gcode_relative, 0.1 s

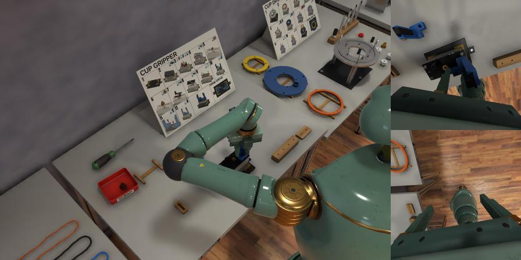R 330 -360 233, 0 0 -100, -77 -64 0, 110. L 398 235 128, 0 0 -100, -6 -100 0, 25. Base. Camera -325 598 1184, 62 -17 -76, -26 -97 0

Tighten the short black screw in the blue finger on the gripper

T2 G91 G1 X0.4 Y0.0 Z-0.2 A0.0 B0.1 C0.8 S25.4
